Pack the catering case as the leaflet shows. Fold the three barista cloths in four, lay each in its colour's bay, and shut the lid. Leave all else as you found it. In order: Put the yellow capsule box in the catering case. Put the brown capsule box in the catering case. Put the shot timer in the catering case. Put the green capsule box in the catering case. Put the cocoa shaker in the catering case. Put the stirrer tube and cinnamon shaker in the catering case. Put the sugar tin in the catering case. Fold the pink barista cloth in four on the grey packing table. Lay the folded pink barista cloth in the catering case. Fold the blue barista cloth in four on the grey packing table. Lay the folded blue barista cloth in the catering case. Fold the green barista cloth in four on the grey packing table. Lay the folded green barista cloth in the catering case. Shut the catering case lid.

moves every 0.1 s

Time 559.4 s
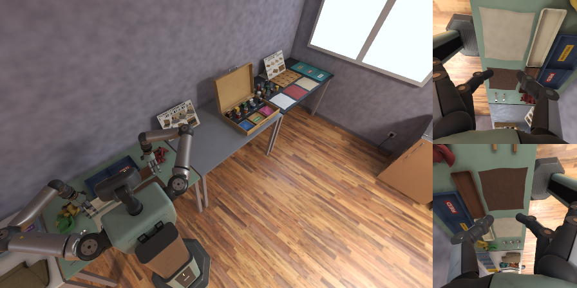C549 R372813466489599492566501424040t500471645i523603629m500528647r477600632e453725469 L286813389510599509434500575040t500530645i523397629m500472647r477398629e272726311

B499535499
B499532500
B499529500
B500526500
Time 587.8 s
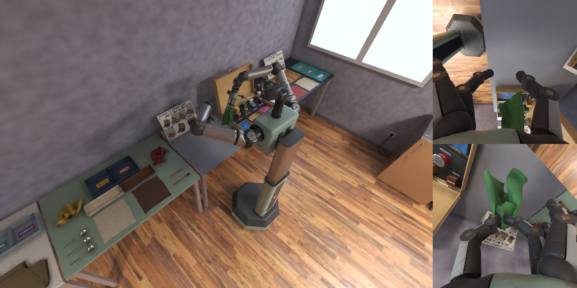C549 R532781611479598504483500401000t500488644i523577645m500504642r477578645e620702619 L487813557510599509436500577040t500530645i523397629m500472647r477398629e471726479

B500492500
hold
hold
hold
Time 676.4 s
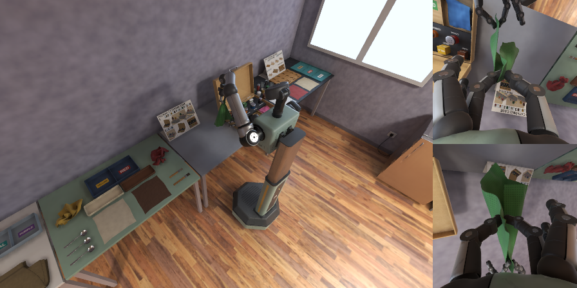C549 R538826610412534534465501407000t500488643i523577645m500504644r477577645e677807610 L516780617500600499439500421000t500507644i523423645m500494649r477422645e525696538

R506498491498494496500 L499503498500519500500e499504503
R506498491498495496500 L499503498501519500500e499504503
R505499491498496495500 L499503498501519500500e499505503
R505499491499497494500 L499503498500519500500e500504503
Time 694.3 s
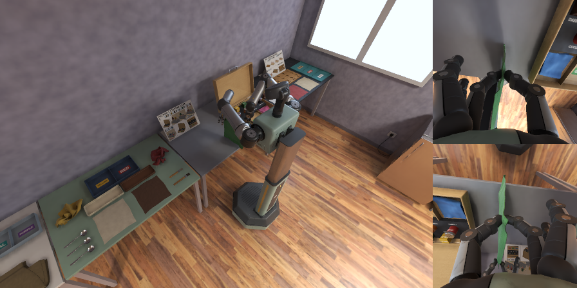C549 R562835578487599510441500419000t500489643i523577645m500504644r477577645e604728625 L522836622500600500567500574000t500507644i523423645m500494649r477422645e515737552

R493507491 L492507492
R493505490 L492505492
R492503489 L492503491
R492502489 L491501491
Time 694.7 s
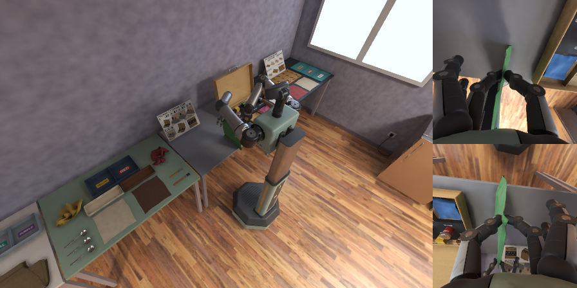C549 R558838574487599510441500419000t500489643i523577645m500504644r477577645e599731623 L519838619500600500567500574000t500507644i523423645m500494649r477422645e511738550

R491502489 L491501491
R490503489 L490501490
R490503489 L490502489
R490503489 L489503490
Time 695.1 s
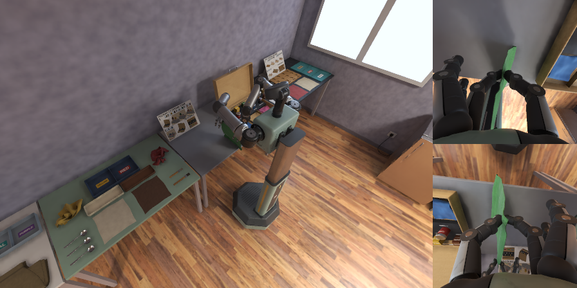C549 R554839570487599510441501419000t500489643i523577645m500504644r477577645e594733619 L514840615500600500567500574000t500507644i523423645m500494649r477422645e506738546

R490503489 L489503490
R490503489 L489503489
R490504489 L489503488
R490503489 L490503489
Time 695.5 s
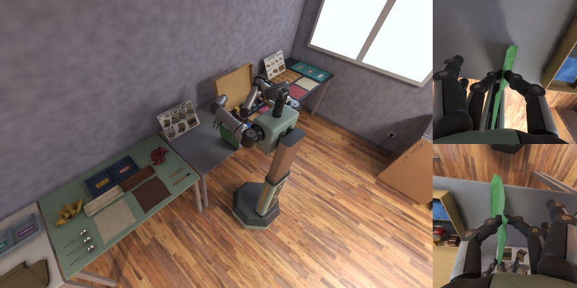C549 R549841566487599510441501419000t500489643i523577645m500504644r477577645e589735615 L509841610500600500567500574000t500507644i523423645m500494649r477422645e501738543

R491503490 L491504491
R492505490e491503492 L492505492
R492507491 L493506492
R492508492 L493507492
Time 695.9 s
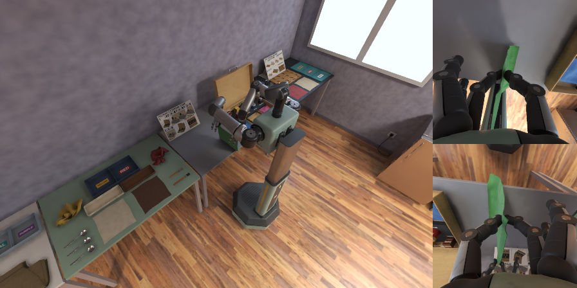C549 R545844562487599510441501419000t500489643i523577645m500504644r477577645e584736611 L505844607500600500567500574000t500507644i523423645m500494649r477422645e498739540

R492509492 L493508493
R494508493 L494509493
R496507494 L495508493
R497505495 L497505496
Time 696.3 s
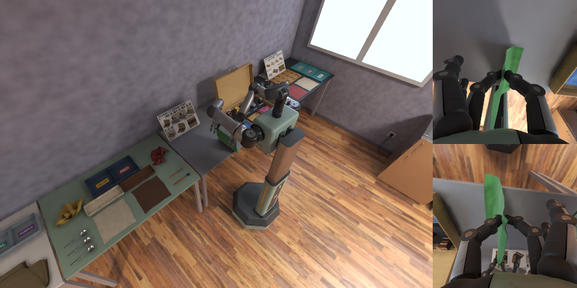C549 R542847560487599510441501419000t500489643i523577645m500504644r477577645e581740608 L502848604500600500567500574000t500507644i523423645m500494649r477422645e495741538

R498503497 L499503498
L500501499
R502500499
hold
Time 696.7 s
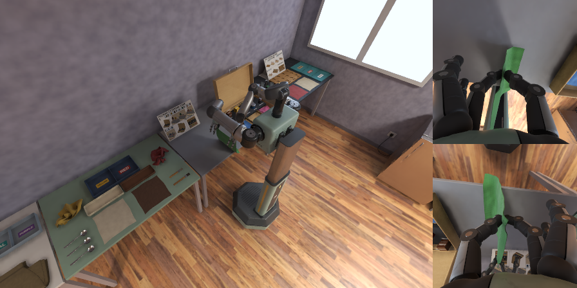C549 R541848559487599510441500419000t500489643i523577645m500504644r477577645e580740608 L502849604500600500567500574000t500507644i523423645m500494649r477422645e495742538

hold
hold
hold
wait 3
R501502499 L500502499
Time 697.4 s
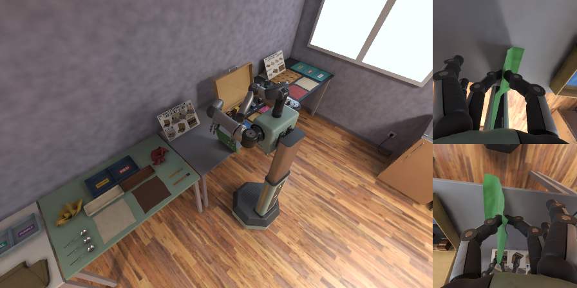C549 R541848559487599510441500419000t500489643i523577645m500504644r477577645e580740608 L502849604500600500567500574000t500507644i523423645m500494649r477422645e495742538

R500505497 L499505498
R498509496 L498509495
R495512495 L496511494
R495512494 L495512494
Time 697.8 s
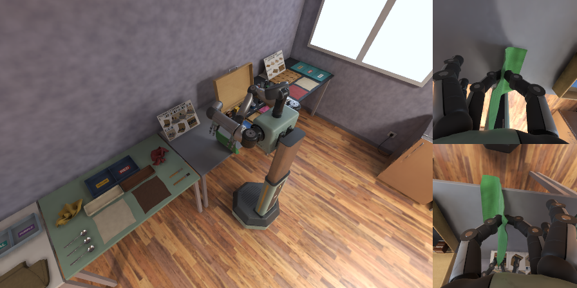C549 R540853558487599510441500419000t500489643i523577645m500504644r477577645e579744606 L501853602500600500567500574000t500507644i523423645m500494649r477422645e494744537

R495511494 L494512494
R495512494 L494513493
R495513494 L495512493
R495512494 L496512494
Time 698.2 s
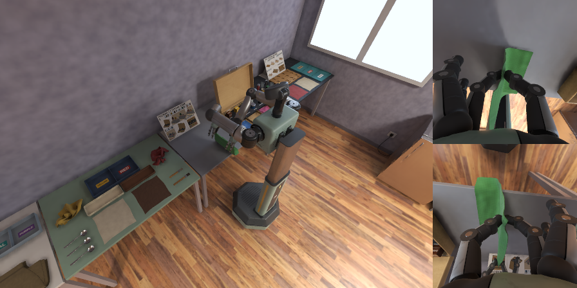C549 R537859555487599510441501419000t500489643i523577645m500504644r477577645e576748603 L498859599500600500567500574000t500507644i523423645m500494649r477422645e493747536

R495511494 L495513494
R495510494 L494512494
R495511494 L494511494
R495511493 L494511494
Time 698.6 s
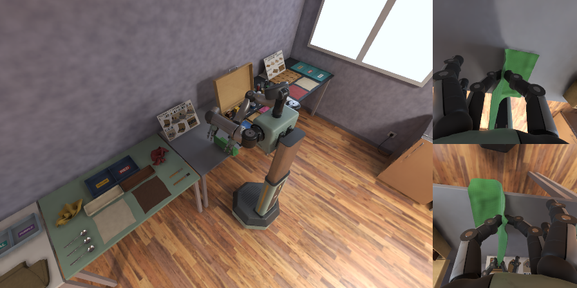C549 R534864553487599510441501419000t500489643i523577645m500504644r477577645e574753600 L495865597500600500567500574000t500507644i523423645m500494649r477422645e491751534

R495511492e499519496 L494511494
R496509493e500519497 L494509494
R497508494 L496507495
R498506496 L498505496
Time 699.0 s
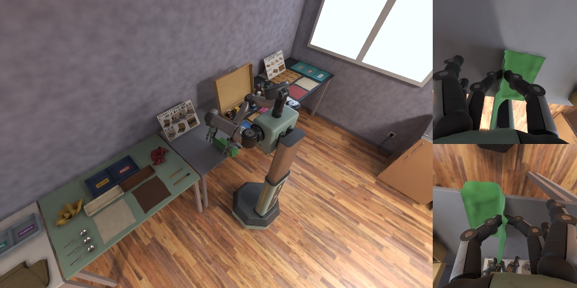C549 R532868550487599510441501419000t500489643i523577645m500504644r477577645e573759597 L492869594500600500567500574000t500507644i523423645m500494649r477422645e490753533

R499503497 L499502497
hold
hold
L501499500
hold
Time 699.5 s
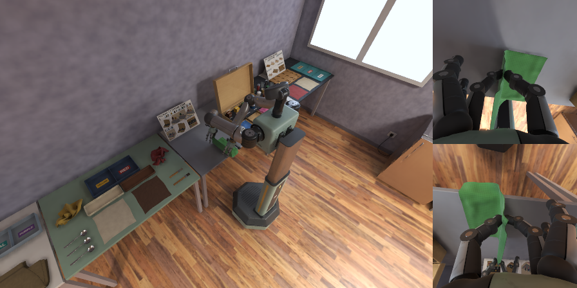C549 R531869550487599510441500419000t500489643i523577645m500504644r477577645e573760596 L492870594500600500567500574000t500507644i523423645m500494649r477422645e490754533

hold
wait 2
R503502500 L502501501
R505505502 L504504503
R506508503 L505508504
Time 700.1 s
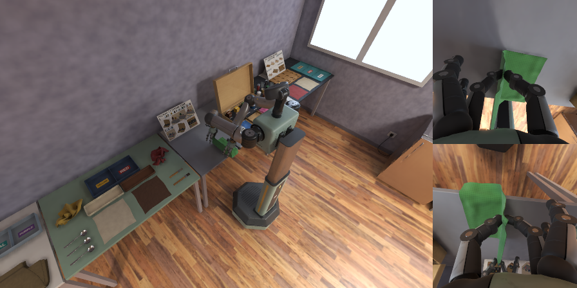C549 R532870550487599510441500419000t500489643i523577645m500504644r477577645e573760597 L492871595500600500567500574000t500507644i523423645m500494649r477422645e491755533

R507509504e507512507 L506509505
R509510505e510518510 L508510506
R510510506e510515509 L508509507
R510510506 L509509507
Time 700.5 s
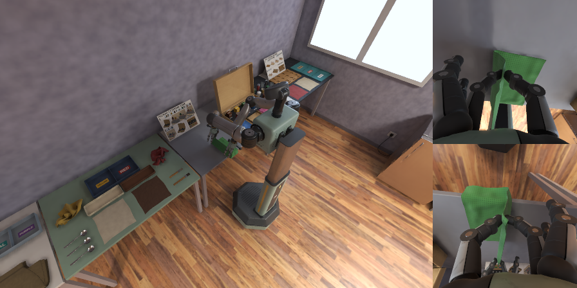C549 R535875553487599510441500419000t500489643i523577645m500504644r477577645e576766600 L495876597500600500567500574000t500507644i523423645m500494649r477422645e494758536

R509510507 L509508507501500501500
R510510508 L510509507
R511509509 L510508508502500501500
R512509509 L510508507502500502500
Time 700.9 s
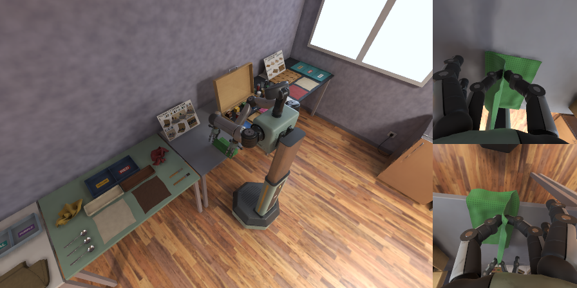C549 R538879557487599510441500419000t500489643i523577645m500504644r477577645e579769603 L499880601499600502567499574000t500507644i523423645m500494649r477422645e498762539

R511509509 L510508507
R511509509 L511508508501500502500
R510508508 L511508508
R510507507 L511508507502500501500
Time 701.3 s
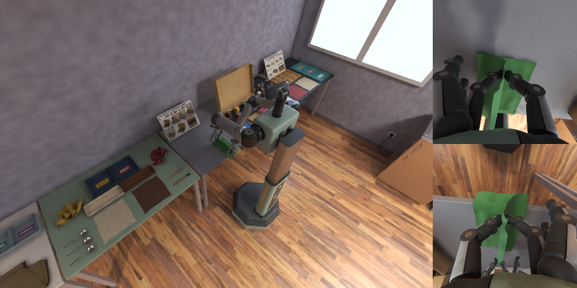C549 R542883561487599510441500419000t500489643i523577645m500504644r477577645e583771606 L503884605497600503567500574000t500507644i523423645m500494649r477422645e503765543

R510507506 L510508506502500501500
R511508506 L510507506
R511508506 L510506507501500502500
R511508506e505501506 L510507508
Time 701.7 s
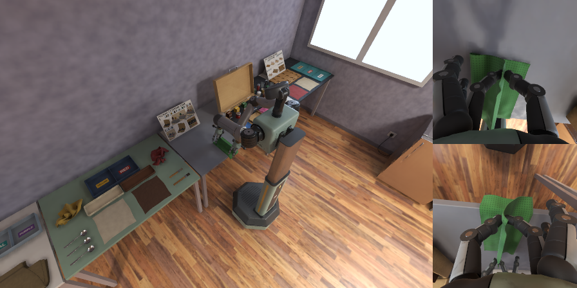C549 R547887564487599510441500419000t500489643i523577645m500504644r477577645e586773609 L507888608495600505567500574000t500507644i523423645m500494649r477422645e507769545

R510507506 L509507508501500501500
R510507507 L509506507501500501500
R510506507 L508506506
R509505505 L507506505501500501500
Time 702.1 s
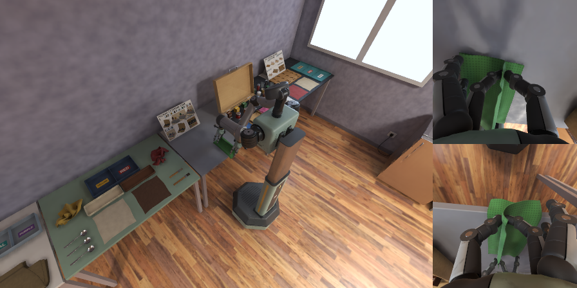C549 R550891567487599510441500419000t500489643i523577645m500504644r477577645e588773611 L511892611495600505567500574000t500507644i523423645m500494649r477422645e512773548

R507504503 L507504504e510511502
R505503502 L505501503501500501500
R504502501 L503501501
hold
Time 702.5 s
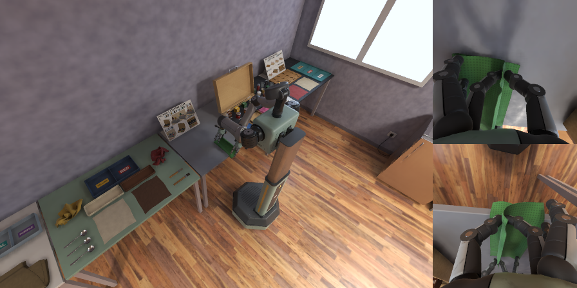C549 R552892569487599510441500419000t500489643i523577645m500504644r477577645e590774613 L513893613494600506567500574000t500507644i523423645m500494649r477422645e515775548

L501499499
hold
hold
hold
R502499500t500515493m500478487 L501499500t500481489i500499500m500535477r500499500
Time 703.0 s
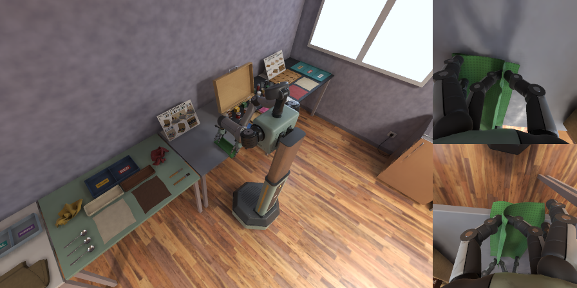C549 R552892569487599510441500419000t500489643i523577645m500504644r477577645e590774613 L513893613494600506567500574000t500507644i523423645m500494649r477422645e515775548

R502499501t500513494m500481489 L501499502t500486494i500491496m500526485r500491496
R503499501t500509496i500507497m500487493r500507497 L502499502t500498498i500483491m500508494r500486492
R504498502t500502499i500514492m500499499r500514492 L503498501t500501501i500482489m500502498r500482488
R505498502t500494501i500519489m500511502r500521487 L503499501t500505501i500486490m500498498r500484489
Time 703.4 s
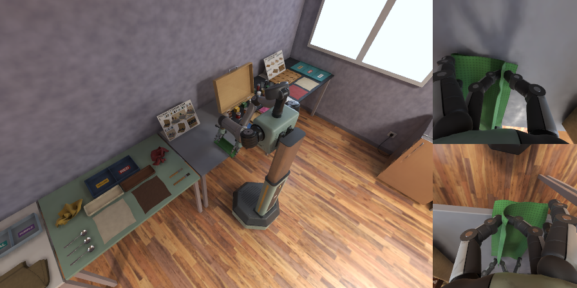C549 R553892570487599510441500419000t500489643i523583643m500505644r477583643e591774614 L514893614494600506567500574000t500507644i523409638m500491649r477410639e516776549

R505499502t500496502m500509503e508503505 L503499502t500503501i500490492m500502497
R505498502500499500500t500493502i500512492m500512502r500511492 L504498502t500506501i500493494m500499497r500494495
R504496503501498501500t500497501i500508493m500505501r500507494 L506496501500499500500t500503501i500495496m500500498r500496497
R504492502501497501500t500495500m500505500 L507493501500497500500t500506500m500496499
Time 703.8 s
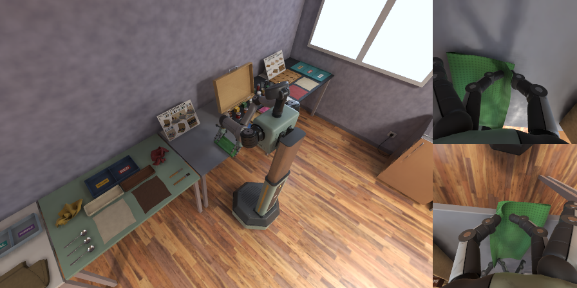C549 R555891571486598510442500418015t500483645i523599632m500516647r477599632e593774616 L515892615493600506567500575003t500512645i523399630m500491646r477399631e519776550

R504488502501497501500t500498500m500501500 L506488501500497500500t500502500m500497501
R504484502501496501500t500496500m500504500 L506483500500497500500t500504499m500494501
R504482502501495501500t500498500m500501500 L505481499500496500500t500501500m500497501
R505483501501495502500t500495500m500504500 L504482498500495500500t500505500m500495501
